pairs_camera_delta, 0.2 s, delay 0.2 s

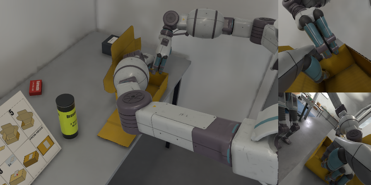R 106 -121 1531, -19 81 56, -30 50 -82, 0, tips 21 48 153, 30 68 155, 6 65 154. L 39 -104 1593, -2 55 83, -40 76 -51, 5, tips 22 -37 153, 29 -62 153, 6 -63 154. Base. Camera 1810, 4 -76 -65

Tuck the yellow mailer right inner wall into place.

R: position x=+1 y=+12 z=+10 rotation rx=+0.0 ry=+0.2 rz=-0.3 grip=+1 thumb thumb_x=+0 thumb_y=+5 thumb_z=-2 index index_x=+0 index_y=-6 index_z=-2 middle middle_x=+0 middle_y=-2 middle_z=-1 | L: position x=+1 y=-2 z=-1 rotation rx=+0.0 ry=+0.1 rz=-0.1 grip=-5 thumb thumb_x=-2 thumb_y=-6 thumb_z=-2 index index_x=+0 index_y=+4 index_z=-2 middle middle_x=+0 middle_y=+3 middle_z=-1 | base forward=+0 left=+0 turn_left=+0.0
